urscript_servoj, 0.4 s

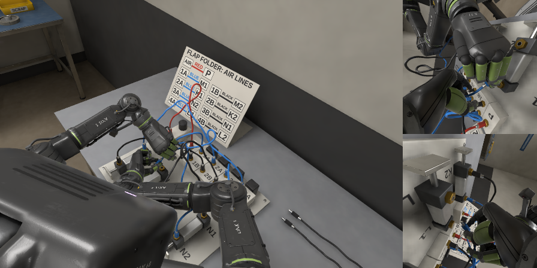R joints 65 -5 -100 84 -4 -91 26, 525 82 97, 69 -59 -42, 65 76 0, 2, tips 15 35 124, 16 58 126, 6 45 62, -10 44 56, -22 42 51. L joints 67 21 -62 59 -71 82 54, 558 37 124, 34 -46 -82, 81 58 0, 17, tips 15 -24 124, 15 -69 125, 6 -44 74, -10 -40 66, -21 -39 60. Torso joints 459. Base. Camera -16 -129 826, 70 8 -71, 17 -98 6
servoj([1.1382, -0.0806, -1.7536, 1.4743, -0.0741, -1.5901, 0.4603]) # right
rq_move(251) # right
set_thumb([0.015, 0.035, 0.124]) # right
set_index([0.016, 0.058, 0.126]) # right
set_middle([0.006, 0.045, 0.062]) # right
set_ring([-0.010, 0.044, 0.056]) # right
set_little([-0.022, 0.042, 0.051]) # right
servoj([1.1769, 0.3655, -1.0822, 1.0316, -1.2329, 1.4321, 0.9430]) # left
rq_move(209) # left
set_thumb([0.015, -0.024, 0.124]) # left
set_index([0.015, -0.069, 0.125]) # left
set_middle([0.006, -0.044, 0.074]) # left
set_ring([-0.010, -0.040, 0.066]) # left
set_little([-0.021, -0.039, 0.060]) # left
set_torso([0.459])
set_base([0.000, 0.000, 0.0000])

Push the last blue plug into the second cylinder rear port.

rq_move(255) # right
set_thumb([0.016, 0.050, 0.119]) # right
set_index([0.018, 0.041, 0.119]) # right
rq_move(233) # left
set_thumb([0.015, -0.031, 0.124]) # left
set_index([0.015, -0.064, 0.125]) # left
